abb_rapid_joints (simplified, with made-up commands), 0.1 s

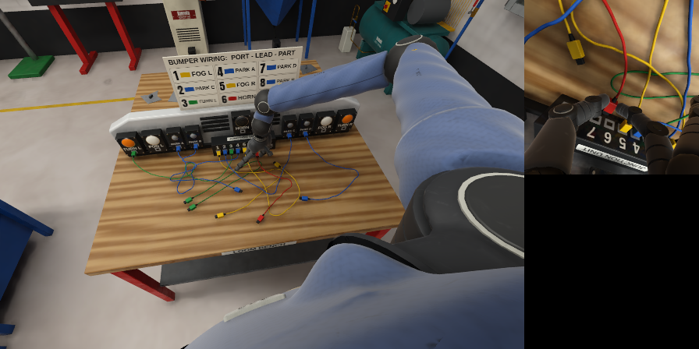R joints 77 53 -108 96 -54 -24 38, 780 -412 909, 26 -8 -96, -1 100 -9, 64, tips 0 -15 178, 15 126 155, -15 18 179. Torso joints 944. Base. Head -30 53. Camera 122 -47 1751, 52 -30 -80, -51 -86 0
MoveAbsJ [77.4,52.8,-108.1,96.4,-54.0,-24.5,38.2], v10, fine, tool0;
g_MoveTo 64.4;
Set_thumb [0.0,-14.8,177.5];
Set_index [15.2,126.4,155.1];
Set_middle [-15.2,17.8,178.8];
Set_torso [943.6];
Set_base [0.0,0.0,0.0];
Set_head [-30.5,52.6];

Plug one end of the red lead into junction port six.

MoveAbsJ [77.5,52.2,-108.2,95.8,-54.5,-24.4,38.4], v30, fine, tool0;
g_MoveTo 49.1;
Set_thumb [0.0,-10.1,175.8];
Set_middle [-15.2,9.7,175.8];
